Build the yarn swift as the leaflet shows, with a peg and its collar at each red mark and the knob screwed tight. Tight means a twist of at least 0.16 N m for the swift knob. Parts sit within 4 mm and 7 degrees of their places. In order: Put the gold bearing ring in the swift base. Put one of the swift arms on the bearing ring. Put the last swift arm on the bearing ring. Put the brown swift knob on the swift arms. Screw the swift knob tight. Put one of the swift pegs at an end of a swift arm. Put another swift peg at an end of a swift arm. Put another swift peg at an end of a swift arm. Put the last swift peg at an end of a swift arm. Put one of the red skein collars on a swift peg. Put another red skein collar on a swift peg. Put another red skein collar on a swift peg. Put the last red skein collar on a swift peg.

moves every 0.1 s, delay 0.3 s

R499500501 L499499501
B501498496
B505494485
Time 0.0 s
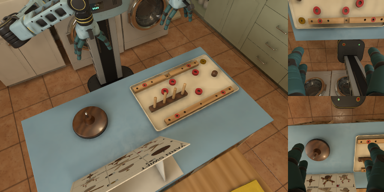C557 R449646405499600501590501544112t519434631i519566631m481566631r481434631e381624404 L539647451499600500411499455112t519566631i519434631m481434631r481566631e566624514

B510489471
B515483457
B518478446
B521474437
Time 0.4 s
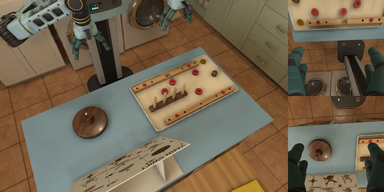C557 R444645403499600501592501540112t519434631i519566631m481566631r481434631e375624404 L536647444499600499409499459112t519566631i519434631m481434631r481566631e565624506

B523471430
B523470427
B523471427
B522472431
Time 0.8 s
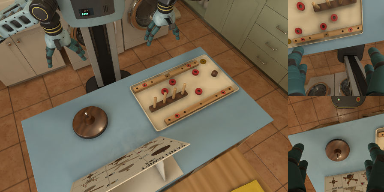C557 R421646391499600501597501525112t519434631i519566631m481566631r481434631e357624404 L518647418499600500404499473112t519566631i519434631m481434631r481566631e558624480

B521474437
L500500502 B518478446
B514483458
B509489471
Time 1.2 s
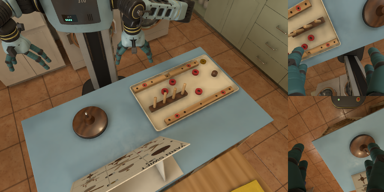C557 R387646384499600501600500504112t519434631i519566631m481566631r481434631e328624410 L489647389499600500400499494112t519566631i519434631m481434631r481566631e541624441

R503498503 B505495486
hold
hold
hold
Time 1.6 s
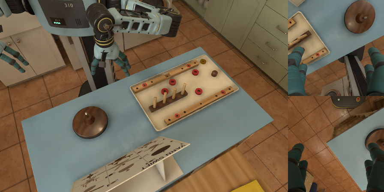C557 R368646383500600501600500492112t519434631i519566631m481566631r481434631e310624417 L469647376500600500400500506112t519566631i519434631m481434631r481566631e526624418

hold
hold
hold
hold
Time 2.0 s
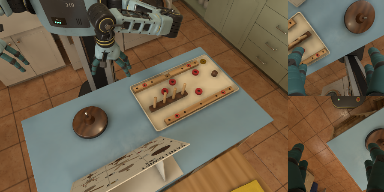C557 R370646383499600501600501492112t519434631i519566631m481566631r481434631e310624416 L471647377499600500400499506112t519566631i519434631m481434631r481566631e526624418

hold
L507502505500503500500t500492500i500508500m500508500r500492500
L515504509500506500500t500488500i500512500m500512500r500488500e511499515
L529508516500511500500t500488500i500512500m500512500r500488500
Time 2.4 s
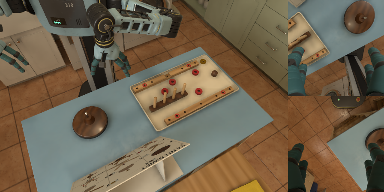C557 R369646383500600501600501492112t519434631i519566631m481566631r481434631e310624416 L471647376499600500400499506112t519566631i519434631m481434631r481566631e526624418

L541511521500515500500t500489500i500511500m500511500r500489500
L549513526500519500500t500489500i500511500m500511500r500489500
L553513527500520500500t500489500i500511500m500511500r500489500
L553513527500521500500t500489500i500511500m500511500r500489500
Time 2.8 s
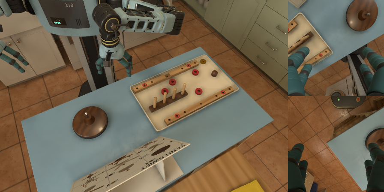C557 R369646383500600501600500492112t519434631i519566631m481566631r481434631e310624416 L478649380499600500401499516090t519553631i519446631m481446631r481554631e531625425

L552513526500521499500t500489500i500511500m500511500r500489500
L552513526500521499500t500489500i500511500m500511500r500489500
L552513526501521499500t500488500i500511500m500511500r500489500
L553513526501521499500t500488500i500512500m500512500r500488500
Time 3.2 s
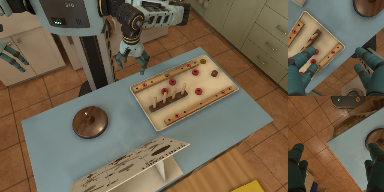C557 R370646383500600501600501492112t519434631i519566631m481566631r481434631e310624416 L495653388499600499407499538065t519539631i519458631m481458631r481542631e539627444

L553513526500521499500t500495500i500512500m500512500r500488500
L553513527500521499500t500495500i500506500m500506500r500494500
L553513528500521499500t500498499
L552513528500521499500t500493498i500507498m500507498r500494498e493502543
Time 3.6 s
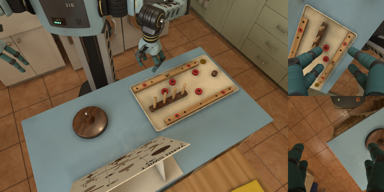C557 R370646383500600501600501492112t519434631i519566631m481566631r481434631e310624416 L512658396499600500419499558039t519526631i519471632m481471632r481529632e542627462

L550513528500521500500t500499499i500502499m500502499r500498499e492502538
L545513527500522499500t500497499i500507498m500507498r500493498e491501533
L538514526500522499500t500502501i500499500m500499500r500500501e491500530
L532515525500523499500e491501526
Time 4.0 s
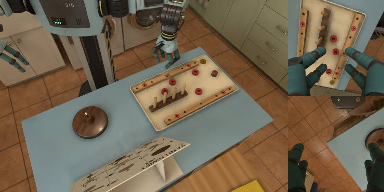C557 R370646383500600501600501492112t519434631i519566631m481566631r481434631e310624416 L527662403499600500432499573030t519522630i519476631m481476631r481524631e540627474

L528514524500523499500i500498501m500498501r500502501e491501523
L527514525500523499500
L526514526500523499500
L527514526500523500500
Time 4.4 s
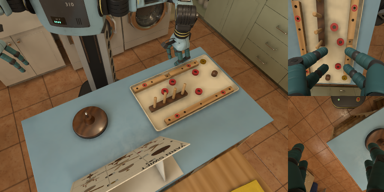C557 R370646383500600501600501492112t519434631i519566631m481566631r481434631e310624416 L540667411499600500452499588030t519523631i519477630m481477630r481523631e537628485

L527514527500523500500
L526514526500523500500
L526514526500523499500
L526514526500523499500
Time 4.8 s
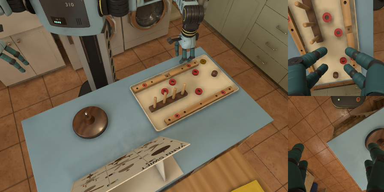C557 R370646383499600501600501492112t519434631i519566631m481566631r481434631e310624416 L549672419499600500476500597031t519524631i519477631m481477631r481523631e534628492

L527513526500524499500
L526513526500524499500
L526513527500523499500e494505509
L526514526500523499500
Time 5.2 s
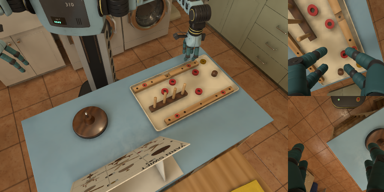C557 R370646383500600501600501492112t519434631i519566631m481566631r481434631e310624416 L557676427499600500501500600031t519524631i519477631m481477631r481523631e531628498

L526514526501523499500
L525514526501523499500
L525514527500523499500
L525514528500523499500
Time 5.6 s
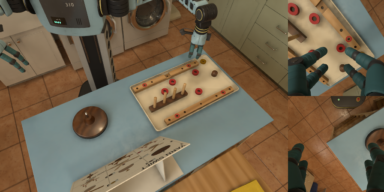C557 R370646383499600501600501492112t519434631i519566631m481566631r481434631e310624416 L566681435499600500527500596031t519524631i519477631m481477631r481523631e529630501

L526514528500523499500
L526514527500523499500
L526516526500523499500
L525521525500523499500
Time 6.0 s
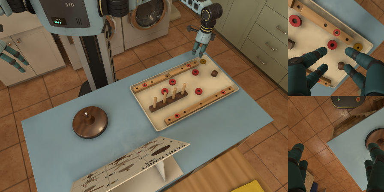C557 R370646383500600501600501492112t519434631i519566631m481566631r481434631e310624416 L576686444500600500553500585031t519524631i519477631m481477631r481523631e527630503

L523527524500523499500
L521536522500523499500
L519542520500522499500e504514494
L516539516500518499500e503515494
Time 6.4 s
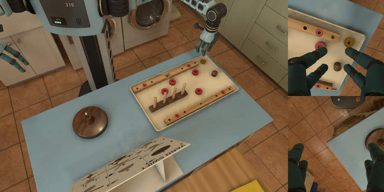C557 R370646383500600501600501492112t519434631i519566631m481566631r481434631e310624416 L583692451500600500571500571031t519524631i519477631m481477631r481523631e527631503

L512531512500514499500
L506519507
L502509504
hold
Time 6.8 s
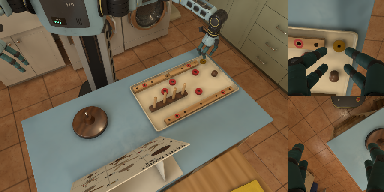C557 R370646383499600501600501492112t519434631i519566631m481566631r481434631e310624416 L590705457500600500586500552031t519524631i519477631m481477631r481523631e529636501

hold
hold
hold
hold
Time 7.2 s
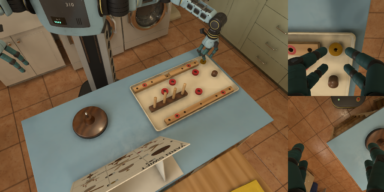C557 R370646383499600501600501492112t519434631i519566631m481566631r481434631e310624416 L591708458500600500587500548031t519524631i519477631m481477631r481523631e529637501

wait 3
L499501502
L499504502
L498508502
L498512501
L499515500501500500500
L499517500
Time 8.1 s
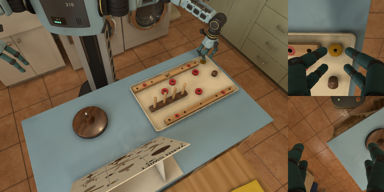C557 R370646383499600501600501492112t519434631i519566631m481566631r481434631e310624416 L591709458500600500587500549031t519524631i519477631m481477631r481523631e529637501

L499517501
L499517502
L499513501
L499510501
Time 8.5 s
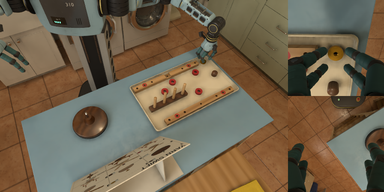C557 R370646383499600501600501492112t519434631i519566631m481566631r481434631e310624416 L591714458500600501587499549031t519524631i519477631m481477631r481523631e529638500

hold
hold
L499500501
Lt500495500i500505500m500505500r500495500
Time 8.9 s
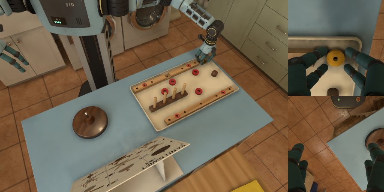C557 R370646383499600501600501492112t519434631i519566631m481566631r481434631e310624416 L591718458500600501587499549031t519524631i519477631m481477631r481523631e530640499

hold
Lt500495500i500505500m500505500r500495500
Lt500495500i500505500m500505500r500495500
Lt500495500i500505500m500505500r500495500
Lt500495500i500505500m500500499r500495500
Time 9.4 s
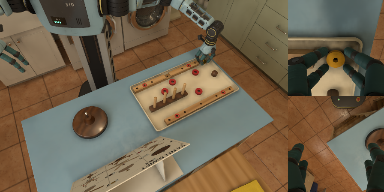C557 R370646383499600501600501492112t519434631i519566631m481566631r481434631e310624416 L591719459500600501587499549023t519520631i519480631m481480631r481520631e530640499

Lt500495500i500505500m500499500r500499500
Lt500495500i500500499
Lt500499499i500503498m500504499r500495498
Lt500497498i500509497m500510497r500489496
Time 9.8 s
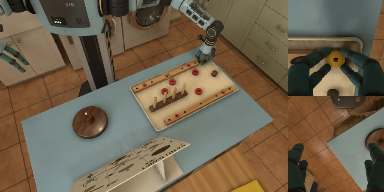C557 R370646383499600501600501492112t519434631i519566631m481566631r481434631e310624416 L591719458500600501587499549014t519515631i519484631m481483631r481517632e530640499

Lt500496497i500511496m500512496r500488495
Lt500496498i500509497r500490496
Li500506498m500508498r500490497
Lm500504499r500493498
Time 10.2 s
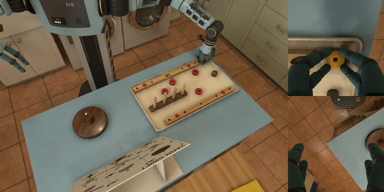C557 R370646383499600501600501492112t519434631i519566631m481566631r481434631e310624416 L591719459500600501587499549009t519512630i519487630m481484631r481515631e530640499

Lt500498500i500505498m500505499r500493498
Lt500497499i500507497m500506497r500492497
Li500508497m500508497r500490497
Lt500497499
Lt500501500i500503498m500504498r500495498
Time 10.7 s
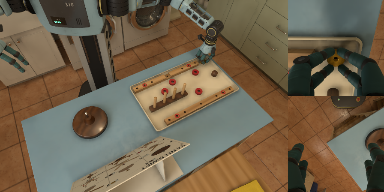C557 R369646383500600501600501492112t519434631i519566631m481566631r481434631e310624416 L591718458501600501587499549002t519508629i519490629m481488629r481511630e530640499

Lt500509501i500494500m500495500r500505500
Lt500514502i500488501m500489501r500511501
Lt500514502i500486502m500488502r500513502
Lt500508501i500487502m500488502r500513502
Li500494501m500495501r500507501
Li500498500m500499500r500502500
Li500501500m500501500r500499500
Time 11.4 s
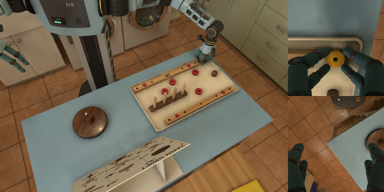C557 R370646383499600501600501492112t519434631i519566631m481566631r481434631e310624416 L591719459500600501587499549025t519522631i519480630m481479630r481520631e530640499

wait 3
Lt500496500i500505500m500505500r500495500
L499499500
Lt500496500r500495500
Lt500496500i500505500m500505500r500495500
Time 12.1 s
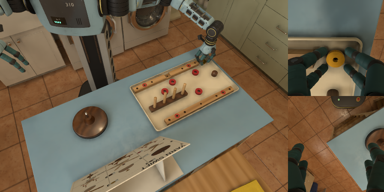C557 R370646383499600501600501492112t519434631i519566631m481566631r481434631e310624416 L591719459500600501587499549030t519523631i519477631m481477631r481523631e530640499

Lt500496500i500505500m500504500r500495500
Lt500496500m500504500r500495500
Lt500496500i500505500m500505500r500498500
Lt500496500i500499500m500499500r500500499
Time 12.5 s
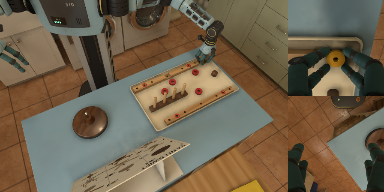C557 R370646383499600501600501492112t519434631i519566631m481566631r481434631e310624416 L591719458500600501587499549021t519519631i519482631m481482631r481518631e530640499

Lt500496500m500499500
Lt500498499i500505498m500505498r500493498
Li500508498m500508498r500492498
Lm500507498
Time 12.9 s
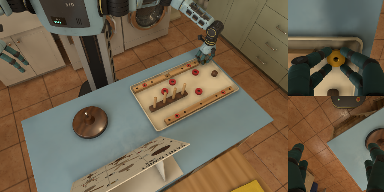C557 R370646383499600501600501492112t519434631i519566631m481566631r481434631e310624416 L591719458500600501587499549014t519514631i519484631m481484631r481516631e530640499

Li500506498r500495499
Lm500503499
hold
Lt500498499m500503499
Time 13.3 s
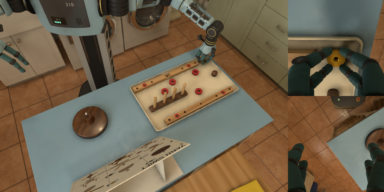C557 R370646383499600501600501492112t519434631i519566631m481566631r481434631e310624416 L591718458500600501587499549011t519514630i519486631m481486631r481515631e530640499

Lm500504499r500494498
Lt500497499i500505498m500505498r500493497
hold
hold
Lt499499500
hold
Li500505499
Lt500498499r500495499
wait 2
L500500501t500500501i500501499m500501500r500498499
L500498501t500505501i500496500m500496501r500503500
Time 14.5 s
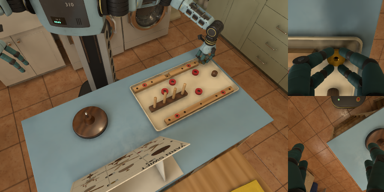C557 R369646383500600501600501492112t519434631i519566631m481566631r481434631e310624416 L591718458500600501587499549006t519512630i519490630m481490629r481511630e530640499

L500494501500499500500t500510501i500490501m500490501r500510501
L500490501500497500500t500511501i500488502m500488502r500512502
L499489501500492500500
L499490501500487500500
L500492500500483500500
L500494500500481500500
